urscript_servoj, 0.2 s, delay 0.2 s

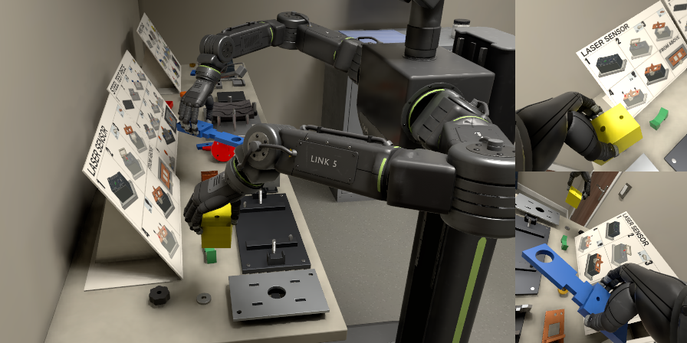R joints 107 65 -103 111 101 -52 -7, 501 -209 183, 0 0 -100, 64 77 0, 44, tips 12 11 105, 18 67 105, 3 67 105, -11 67 102, -23 62 92. L joints 122 70 -121 123 79 -48 53, 490 218 184, -3 -25 -97, -99 16 -1, 44, tips 13 -9 105, 18 -65 105, 3 -65 105, -10 -65 102, -24 -62 92. Torso joints 684. Base. Camera 509 919 644, -12 -88 -47, -99 13 0
servoj([1.8588, 1.1394, -1.8037, 1.9379, 1.7642, -0.9119, -0.1148]) # right
rq_move(116) # right
set_thumb([0.012, 0.011, 0.105]) # right
set_index([0.018, 0.067, 0.105]) # right
set_middle([0.003, 0.067, 0.105]) # right
set_ring([-0.011, 0.067, 0.102]) # right
set_little([-0.023, 0.062, 0.092]) # right
servoj([2.1219, 1.2222, -2.1071, 2.1390, 1.3826, -0.8312, 0.9308]) # left
rq_move(116) # left
set_thumb([0.013, -0.009, 0.105]) # left
set_index([0.018, -0.065, 0.105]) # left
set_middle([0.003, -0.065, 0.105]) # left
set_ring([-0.010, -0.065, 0.102]) # left
set_little([-0.024, -0.062, 0.092]) # left
set_torso([0.684])
set_base([0.000, 0.000, 0.0000])

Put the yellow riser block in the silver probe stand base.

rq_move(163) # right
set_thumb([0.013, 0.045, 0.095]) # right
set_index([0.017, 0.048, 0.101]) # right
set_middle([0.003, 0.056, 0.102]) # right
set_ring([-0.011, 0.061, 0.102]) # right
set_little([-0.022, 0.060, 0.092]) # right
servoj([2.1313, 1.2649, -2.0868, 2.2217, 1.4401, -0.8427, 0.8465]) # left
rq_move(162) # left
set_thumb([0.013, -0.043, 0.096]) # left
set_index([0.018, -0.046, 0.101]) # left
set_middle([0.003, -0.054, 0.103]) # left
set_ring([-0.010, -0.060, 0.101]) # left
set_little([-0.023, -0.061, 0.092]) # left
